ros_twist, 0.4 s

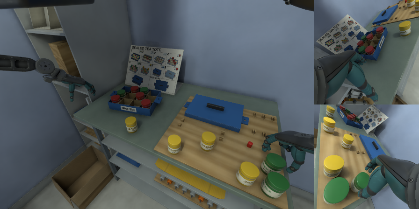R 130 -651 85, 0 0 -100, 87 50 0, 69, tips 15 5 125, 24 89 126, 7 89 125, -10 41 66. L 303 246 114, 0 0 -100, -71 71 0, 96, tips 15 12 123, 21 -106 124, 4 -106 125, -13 -107 122. Base. Camera -242 -350 532, 77 23 -59, 26 -97 -5

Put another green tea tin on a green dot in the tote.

right_twist: {linear: {x: 0.001, y: 0.000, z: -0.025}, angular: {x: 0.00, y: 0.00, z: 0.00}}
right_gripper: {position: 0.065}
right_thumb: {thumb_x: 0.000, thumb_y: 0.001, thumb_z: 0.000}
right_index: {index_x: 0.000, index_y: -0.003, index_z: 0.000}
right_middle: {middle_x: 0.000, middle_y: -0.003, middle_z: 0.000}
right_ring: {ring_x: 0.000, ring_y: -0.002, ring_z: 0.000}
left_twist: {linear: {x: 0.000, y: 0.000, z: 0.000}, angular: {x: 0.00, y: 0.00, z: 0.00}}
left_gripper: {position: 0.096}
left_thumb: {thumb_x: 0.000, thumb_y: 0.000, thumb_z: 0.000}
left_index: {index_x: 0.000, index_y: 0.000, index_z: 0.000}
left_middle: {middle_x: 0.000, middle_y: 0.000, middle_z: 0.000}
left_ring: {ring_x: 0.000, ring_y: 0.000, ring_z: 0.000}
cmd_vel: {linear: {x: 0.000, y: 0.000}, angular: {z: 0.000}}
